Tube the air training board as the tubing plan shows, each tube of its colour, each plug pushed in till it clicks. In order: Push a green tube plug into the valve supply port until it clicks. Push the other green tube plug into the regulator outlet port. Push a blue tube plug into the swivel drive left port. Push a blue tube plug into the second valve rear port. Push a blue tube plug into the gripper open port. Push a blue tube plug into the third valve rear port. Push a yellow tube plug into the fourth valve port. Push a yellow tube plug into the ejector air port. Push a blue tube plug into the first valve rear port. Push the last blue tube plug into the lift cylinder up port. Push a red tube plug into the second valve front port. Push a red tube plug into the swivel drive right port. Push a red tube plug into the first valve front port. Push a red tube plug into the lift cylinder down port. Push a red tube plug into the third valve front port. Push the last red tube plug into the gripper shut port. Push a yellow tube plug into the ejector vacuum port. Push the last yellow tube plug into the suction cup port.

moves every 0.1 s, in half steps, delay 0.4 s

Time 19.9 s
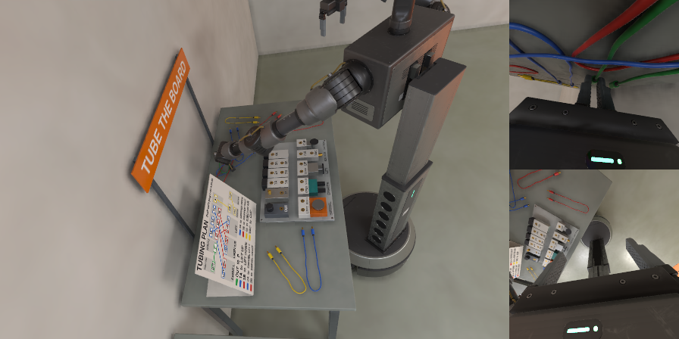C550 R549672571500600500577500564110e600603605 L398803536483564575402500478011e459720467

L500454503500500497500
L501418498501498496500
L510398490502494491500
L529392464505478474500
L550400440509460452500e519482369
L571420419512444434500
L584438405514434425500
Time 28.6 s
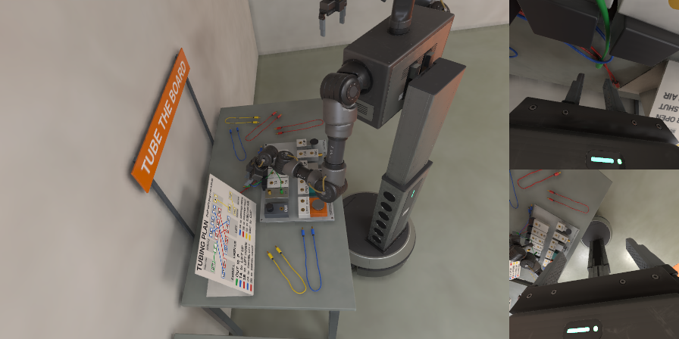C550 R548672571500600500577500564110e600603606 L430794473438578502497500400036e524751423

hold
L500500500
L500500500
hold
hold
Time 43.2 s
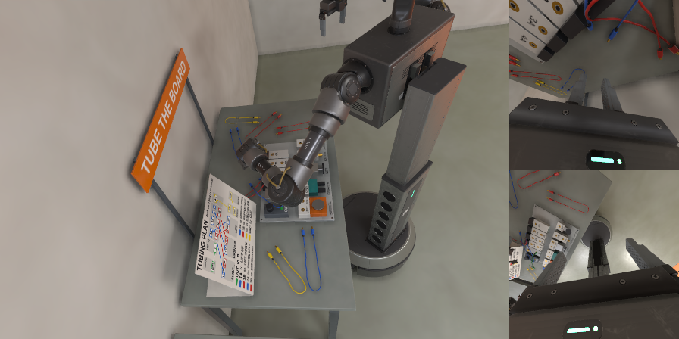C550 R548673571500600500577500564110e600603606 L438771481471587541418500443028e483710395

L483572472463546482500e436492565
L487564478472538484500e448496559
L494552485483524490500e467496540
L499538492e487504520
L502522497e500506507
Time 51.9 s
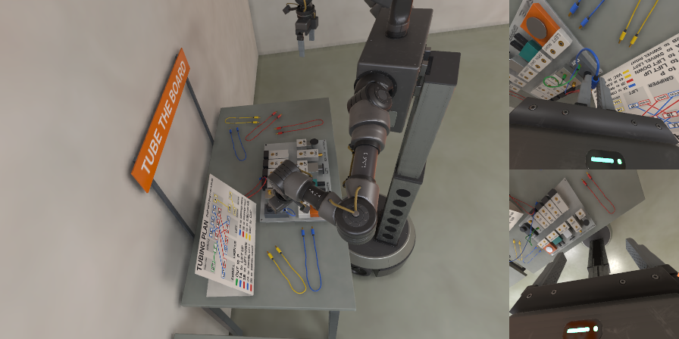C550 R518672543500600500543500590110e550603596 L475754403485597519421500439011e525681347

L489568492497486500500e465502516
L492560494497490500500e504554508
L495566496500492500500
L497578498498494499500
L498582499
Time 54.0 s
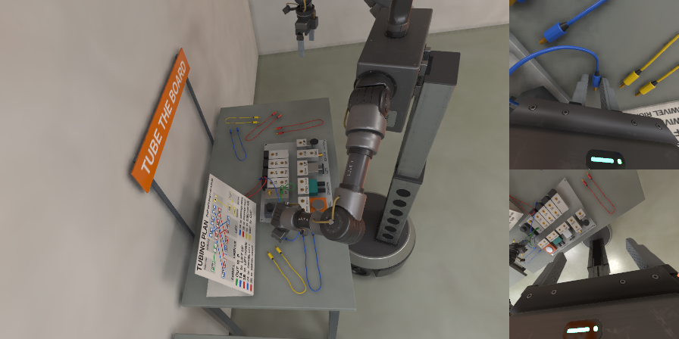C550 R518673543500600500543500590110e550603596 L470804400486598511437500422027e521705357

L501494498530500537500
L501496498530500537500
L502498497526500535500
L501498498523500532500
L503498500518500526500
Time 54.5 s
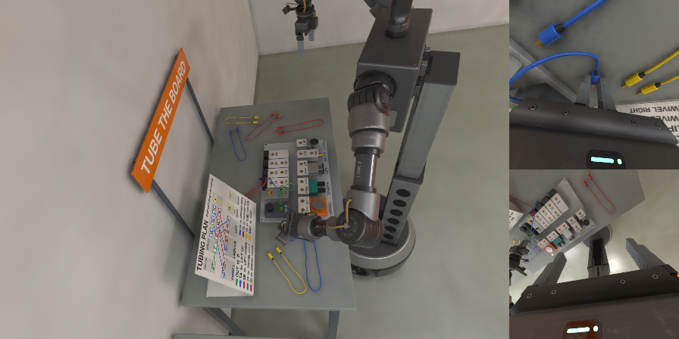C550 R518673543500600500543500590110e550603596 L469804401466590528437501422014e534703352

L502498501514500518500
L500500500510500513500
hold
hold
L499500502
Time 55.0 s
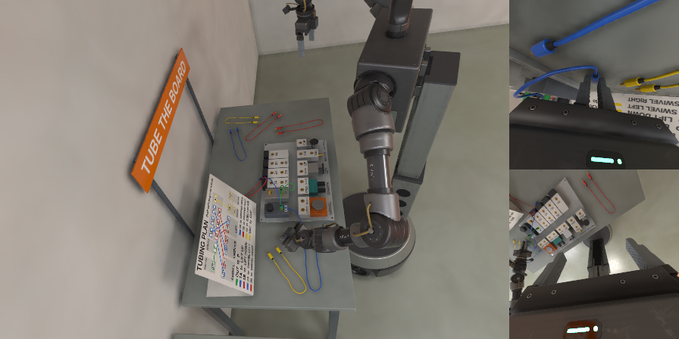C550 R518672543500600500543500590110e550603596 L470803400444568546436500423014e551710353

hold
hold
hold
L500500500500500500505
hold
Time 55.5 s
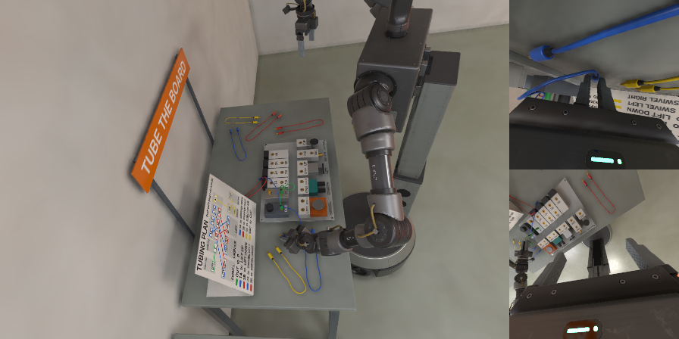C550 R518673543500600500543500590110e550603596 L470803400441564549436500423014e552711354

hold
hold
L503500500
L506500495
L509502492
L506502495
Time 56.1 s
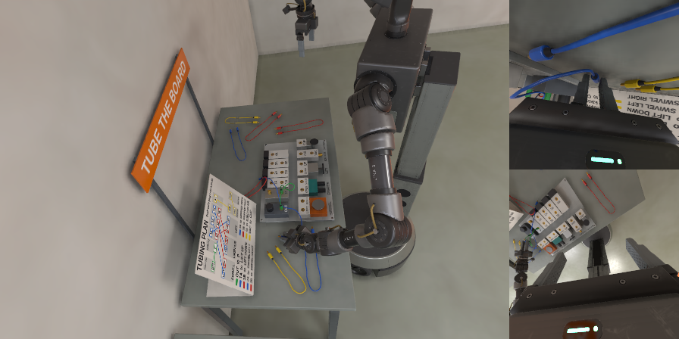C550 R518673543500600500543500590110e550603596 L470803400441564549436500423019e552711354

hold
L502500501
hold
hold
hold
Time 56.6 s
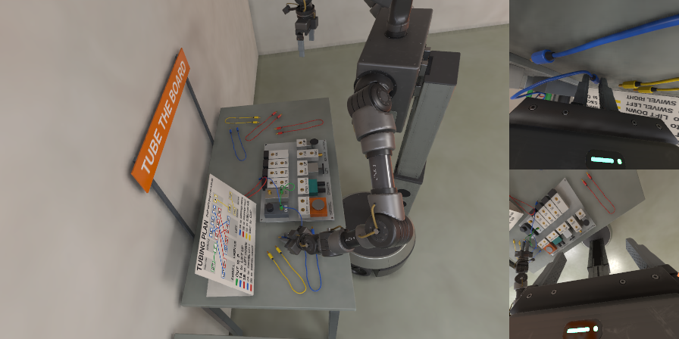C550 R518673543500600500543500590110e550603596 L471803399441564549436500423019e553711353

hold
L500500500500500500481
hold
hold
hold
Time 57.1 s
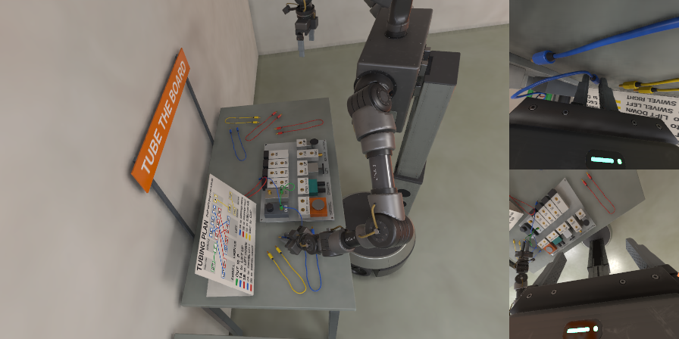C550 R518673543500600500543500590110e550603596 L471803399441564549436500423019e553711353

hold
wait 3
L500478500505504494500
L500456500512508487500
L499436502525512474500
L499430502535510456500
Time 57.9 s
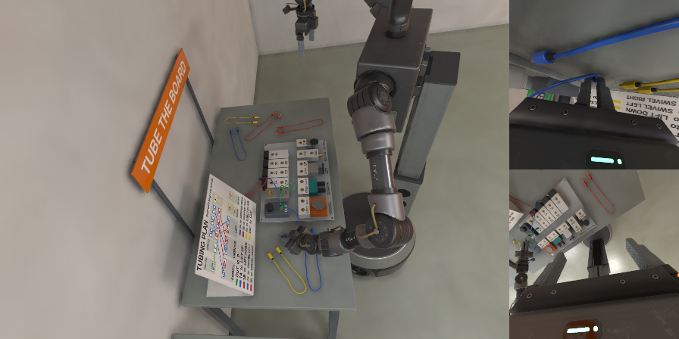C550 R518673543500600500543500590110e550603596 L471803399441564549436500423012e553711353

L498420503547496430500e426428479
L499416502551480409500e428440489
L504418505547462398500
L510426513537452395500
L520446523528446396500
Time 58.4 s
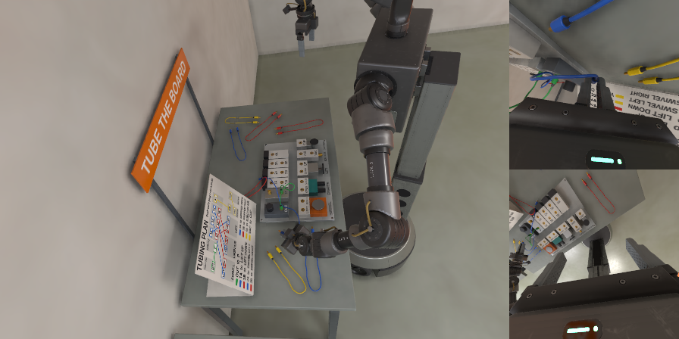C550 R518672543500600500543500590110e550603596 L471790399459565564435528429012e541696347

L527462530521442396500
L534478535514440398500
L537488538510438400500
L539492542505434401500
L541492546499430404500
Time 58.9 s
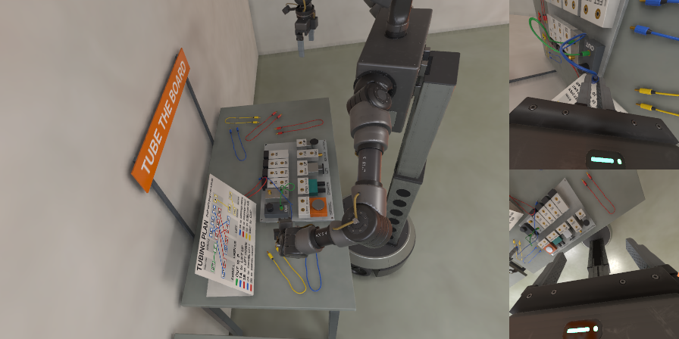C550 R518673543500600500543500590110e550603596 L473775402486564576502577436012e534689347

L547492553496428409500
L554494558494426415500
L557510563491434438500
L554530561488448463500
L537554540487466488500
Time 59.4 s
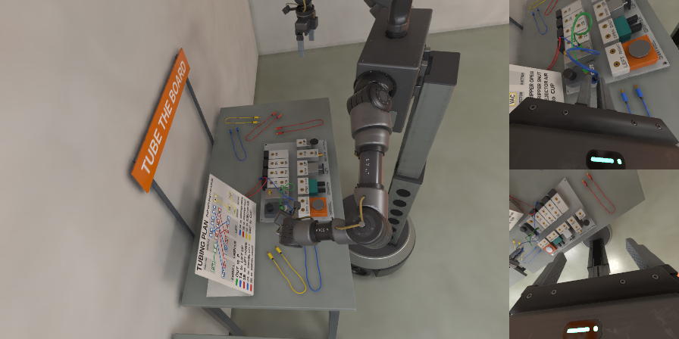C550 R518673543500600500543500590110e550603596 L483771412499565576590533472012e540697348

L515566516486480502500
L503562502489490504500
L498546499493496502500
L498526499496498502500
L500510500
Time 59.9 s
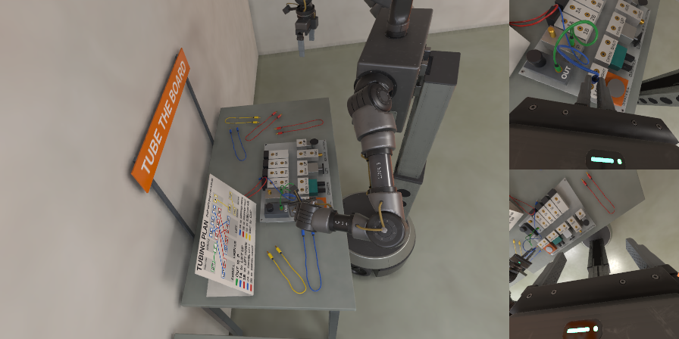C550 R518672543500600500543500590110e550603596 L495777425492573568599497515012e554709352

hold
hold
hold
hold
hold
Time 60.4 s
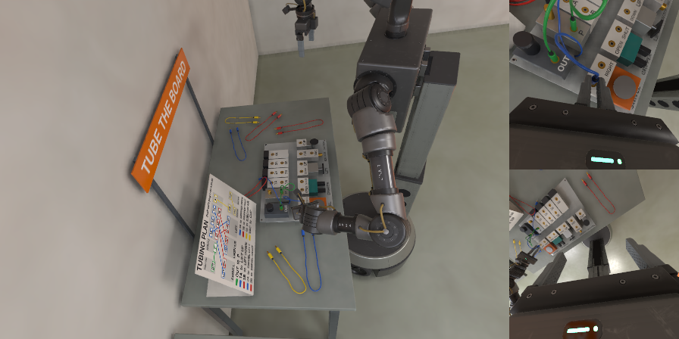C550 R518673543500600500543500590110e550603596 L494786425488576564598500519012e555713354

L502502501
L503504502
L503508502
L502510501
L500512500
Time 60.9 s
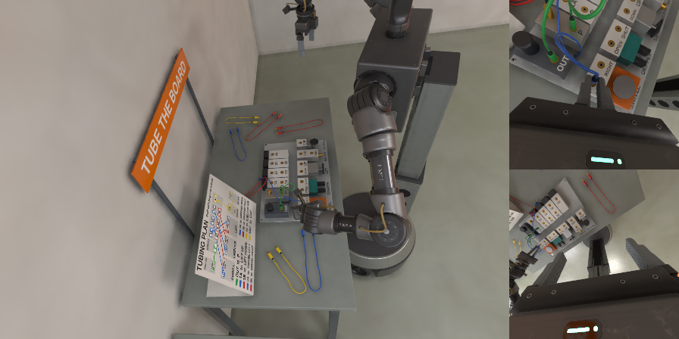C550 R518673543500600500543500590110e550603596 L495786425488576564598500519012e555713354

L500512497
L500516497
L500520500
L500524500
L498502499498500499500
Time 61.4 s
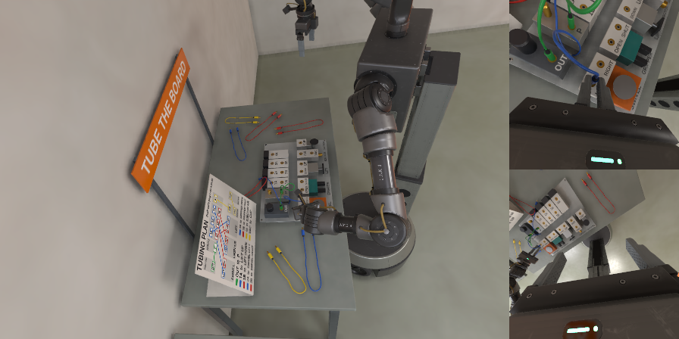C550 R518672543500600500543500590110e550603596 L495787425488575565598500518012e555714355

hold
L498502499497500498500
hold
hold
hold
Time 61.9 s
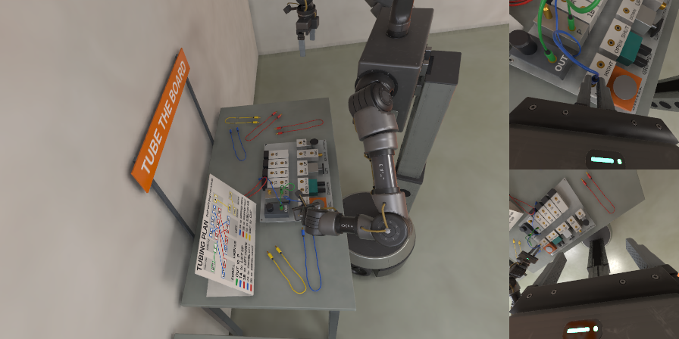C550 R518673543500600500543500590110e550603596 L495787425487575565598501518012e556714355

hold
hold
L503492500498500499500
L506484499
L506484499
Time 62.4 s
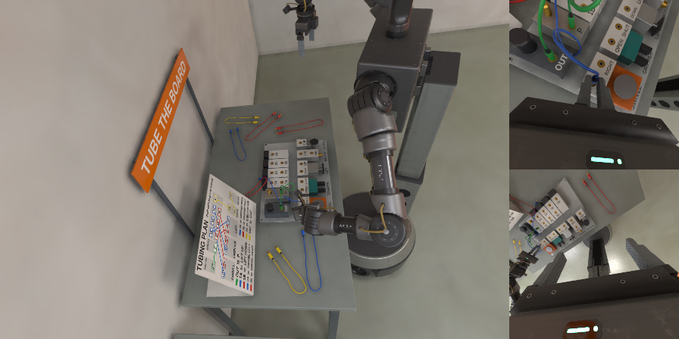C550 R518672543500600500543500590110e550603596 L495788425487575565598501518012e555714355

hold
hold
hold
hold
hold
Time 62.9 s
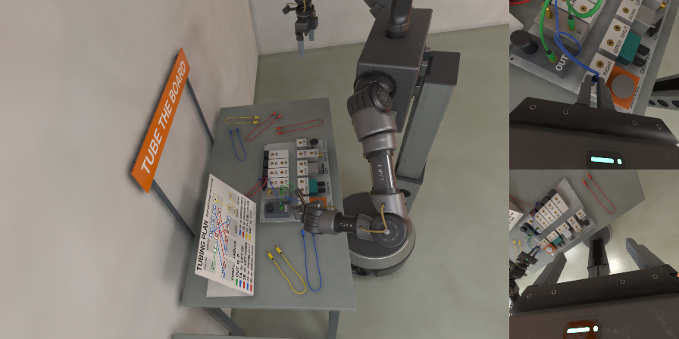C550 R518672543500600500543500590110e550603596 L495786425488576564598500518012e555712354

hold
L497502500504500501500
L496504499508500503500
L496506499
L498506499
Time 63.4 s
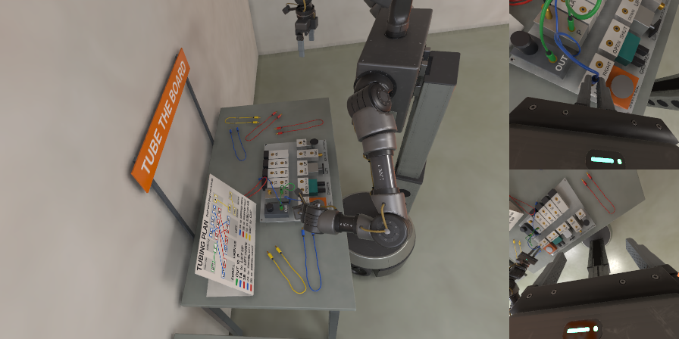C550 R518673543500600500543500590110e550603596 L496785425488576564598500518012e555712354

L500506500
L500510500
L499512502
L499512502
L500510500
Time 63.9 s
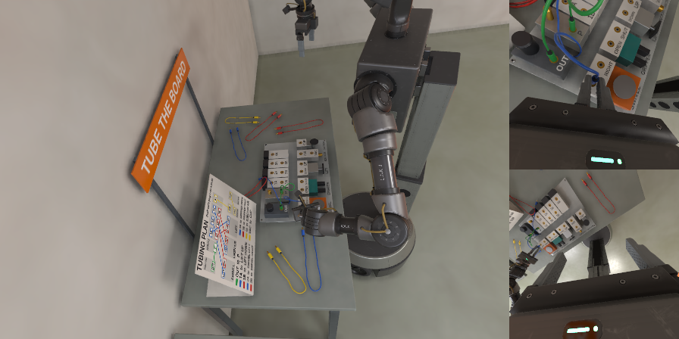C550 R518672543500600500543500590110e550603596 L495787425487573567598501518012e556714355

L502512501
L500514503
L499514502
L499516502
L500520503
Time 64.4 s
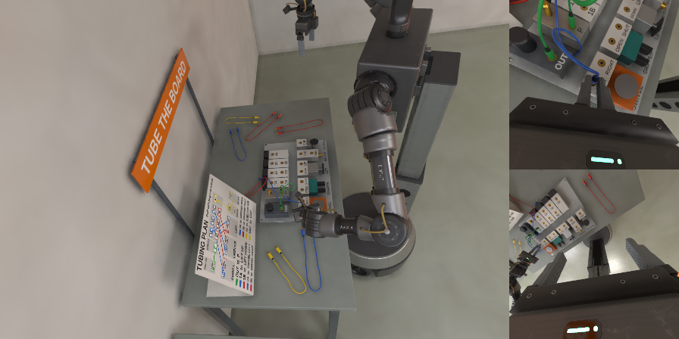C550 R518672543500600500543500590110e550603596 L495789425487573567598501518011e556715356

L502520501
L500520500
L498500499500500500500
L500500500
hold
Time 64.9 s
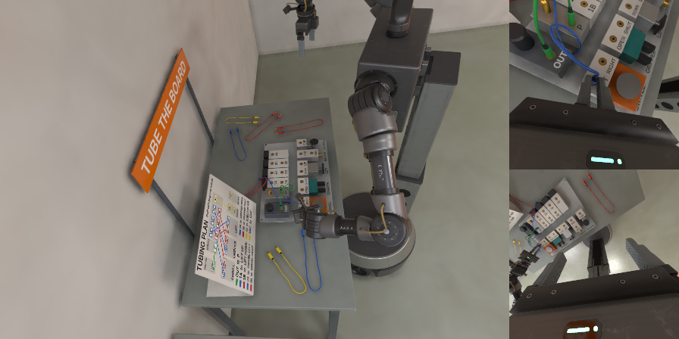C550 R518672543500600500543500590110e550603596 L495791425487573567598501518012e556716356

hold
hold
hold
L500500500498498499514
L500502500498498499512
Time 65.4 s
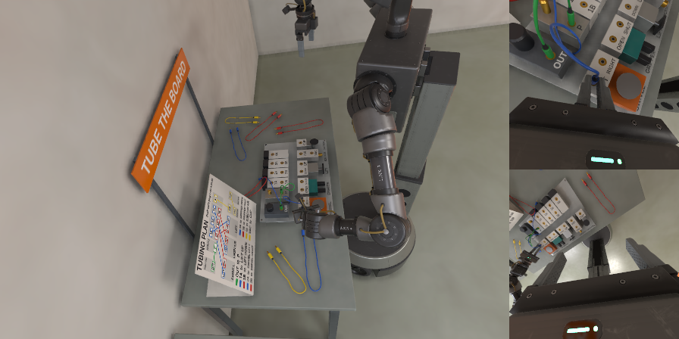C550 R518673543500600500543500590110e550603596 L495791425487573568598501518012e556716356

hold
hold
L502498501
L502486494
L503466482
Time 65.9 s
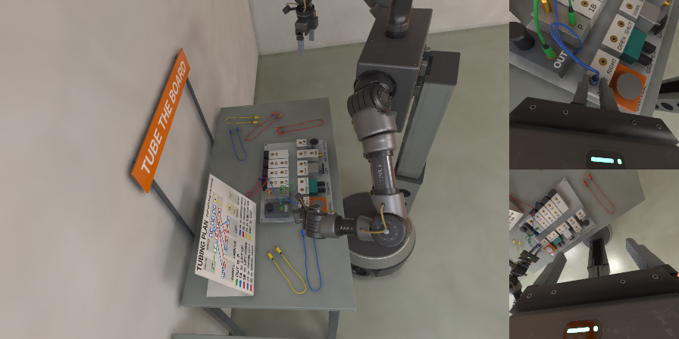C550 R518673543500600500543500590110e550603596 L495791425486573567598501519024e556716356

L505438466
L506412455
L502392454498506503500e519442472
L498382463493516510500e515468486
L472404504479536522500e460484490
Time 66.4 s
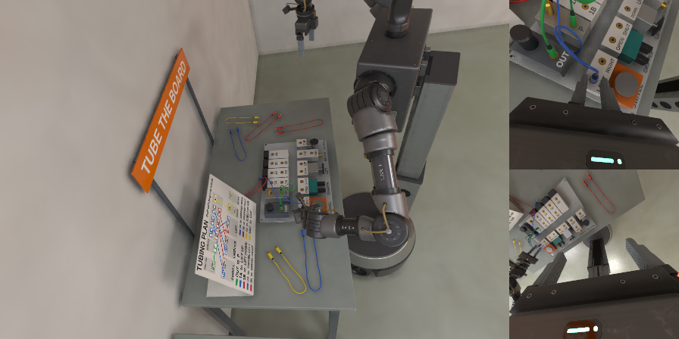C550 R518673543500600500543500590110e550603596 L495785422486573567598501519023e558711353

L440450563465560536500e369478491
L428486586462566537500
L441502571471552528500
L463506550481536518500
L474504541485530514500
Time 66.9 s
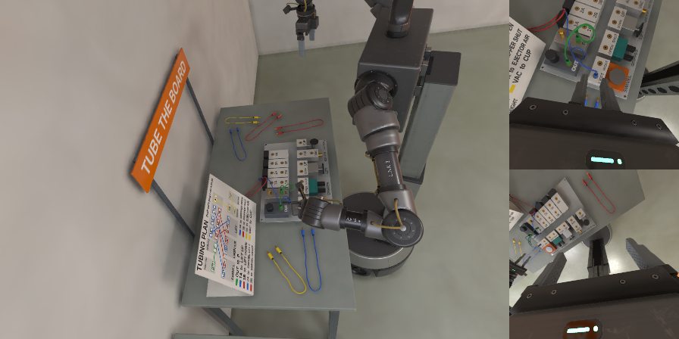C550 R519672543500600500543500590110e550603596 L493763417489578561599512503024e558703349

L478502539485530514500
L476504539485530514500e416492529
L472508541486530512500e427520540
L468508543484532511500
L469506544486534509500
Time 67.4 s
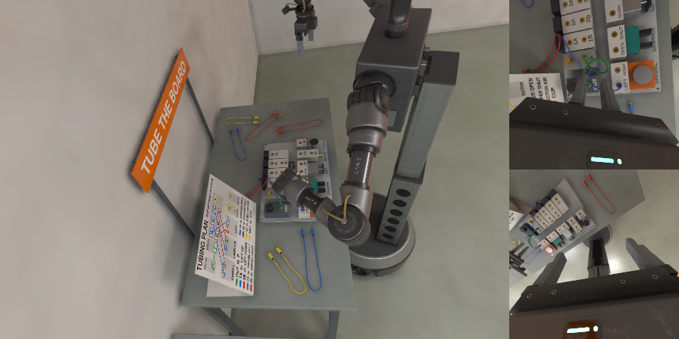C550 R518673543500600500543500590110e550603596 L481763433493588547588528461023e525696351

L471504546486534509500
L474504545486534509500e434536568
L468504549484538511500e419502567
L462506554483542510500e406474572
L455508556480546510500e403464579
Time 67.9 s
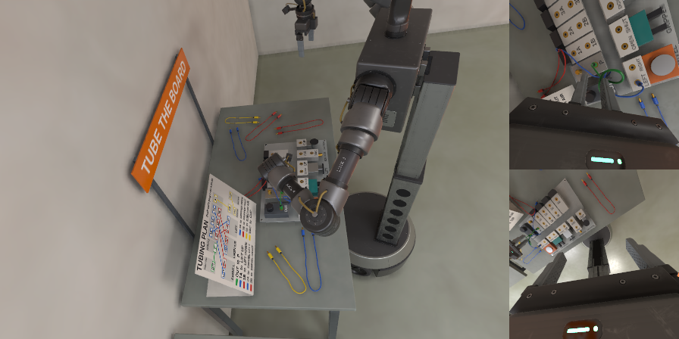C550 R518673543500600500543500590110e550603596 L474765443496593537570529435024e506701363

L454510561481548508500e407460587
L448512569478558506500e404458611
L439514584474570505500e399450644
L432520597472578504500e404444671
L434534591474574501500e427450670
